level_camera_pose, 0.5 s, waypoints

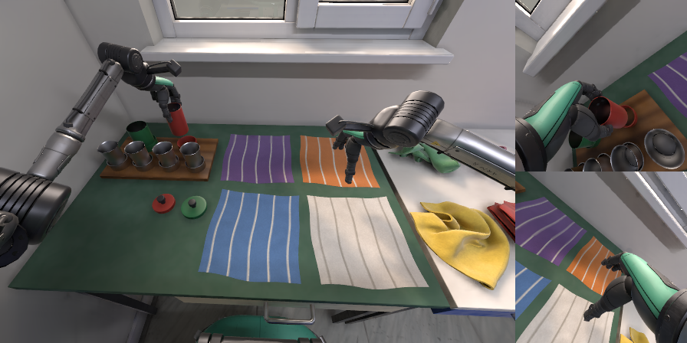R 216 367 357, 0 100 0, 4 0 100, 96, tips 15 -12 123, 21 106 124, 4 106 125, -13 107 122, -28 104 102. L -274 356 566, 0 100 -1, -3 -1 -100, 50, tips 15 -14 124, 24 -80 125, 6 -79 125, -10 -43 56, -22 -42 51. Base. Camera 1309, 0 75 66, 100 0 0
R554592339500600500504500600096t500500500i500500500m500500500r500500500l500500500 L431589392500600499497499400050t500500500i500500500m500500500r500500500l500500500 B500500500

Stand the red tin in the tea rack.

L433602394500600500497500400036t503471493i498516497m500515496l501501501
